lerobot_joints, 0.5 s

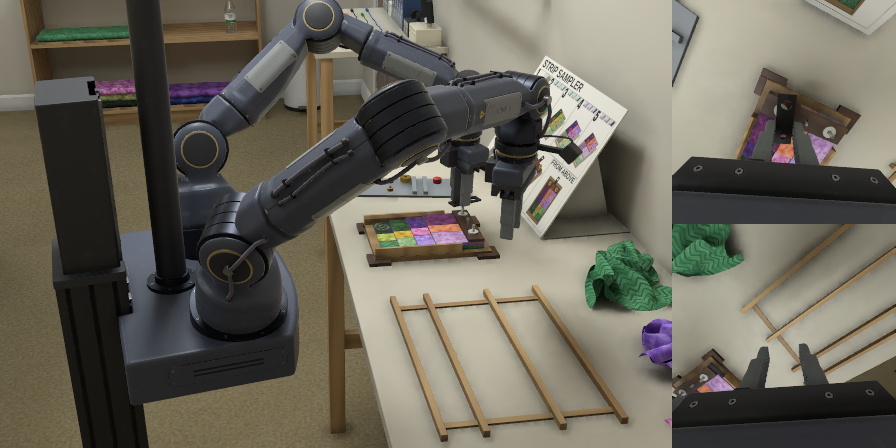R joints 27 38 52 84 -48 83 -106, 510 -214 1016, 0 0 -100, -66 -75 0, 37. L joints -4 51 19 72 -36 69 -137, 569 97 929, 0 0 -100, 17 -99 0, 21. Torso joints 507. Base. Camera -131 -1337 1629, 26 86 -43, 95 -30 -1
{"right_j1.pos": 26.7, "right_j2.pos": 37.9, "right_j3.pos": 52.4, "right_j4.pos": 84.3, "right_j5.pos": -48.3, "right_j6.pos": 82.9, "right_j7.pos": -105.9, "right_grip.pos": 34, "left_j1.pos": -4.0, "left_j2.pos": 51.1, "left_j3.pos": 18.8, "left_j4.pos": 72.1, "left_j5.pos": -36.5, "left_j6.pos": 69.3, "left_j7.pos": -137.0, "left_grip.pos": 19, "t1.pos": 507.5, "forward.pos": 0.0, "left.pos": 0.0, "turn_left.pos": 0.0}

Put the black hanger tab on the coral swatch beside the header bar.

{"right_j1.pos": 26.7, "right_j2.pos": 37.8, "right_j3.pos": 52.4, "right_j4.pos": 84.3, "right_j5.pos": -48.3, "right_j6.pos": 82.9, "right_j7.pos": -105.9, "right_grip.pos": 34, "left_j1.pos": -5.8, "left_j2.pos": 57.1, "left_j3.pos": 22.0, "left_j4.pos": 66.3, "left_j5.pos": -39.9, "left_j6.pos": 71.2, "left_j7.pos": -153.5, "left_grip.pos": 15, "t1.pos": 507.5, "forward.pos": 0.0, "left.pos": 0.0, "turn_left.pos": 0.0}
